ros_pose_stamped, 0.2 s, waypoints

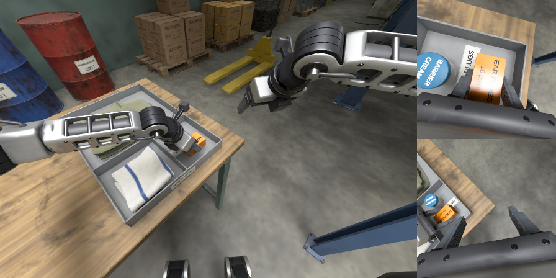R 470 -157 206, 51 11 -85, 20 -98 0, 85. L 480 34 41, 36 -38 -85, -72 -69 0, 51. Base. Head -3 49. Camera 118 -4 476, 66 -3 -75, -5 -100 0
right_pose: {position: {x: 0.4696, y: -0.1570, z: 0.2059}, orientation: {x: -0.958, y: -0.096, z: -0.269, w: 0.029}}
right_gripper: {position: 0.0845}
left_pose: {position: {x: 0.4799, y: 0.0338, z: 0.0412}, orientation: {x: 0.884, y: -0.379, z: 0.251, w: 0.107}}
left_gripper: {position: 0.0507}
base: {forward: 0.0000, left: 0.0000, turn_left: 0.000}
head: {pan: -0.051, tilt: 0.849}

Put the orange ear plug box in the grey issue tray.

right_pose: {position: {x: 0.4695, y: -0.1571, z: 0.2058}, orientation: {x: -0.958, y: -0.096, z: -0.269, w: 0.029}}
left_pose: {position: {x: 0.4790, y: 0.0340, z: 0.0323}, orientation: {x: 0.884, y: -0.378, z: 0.251, w: 0.107}}
left_gripper: {position: 0.0478}
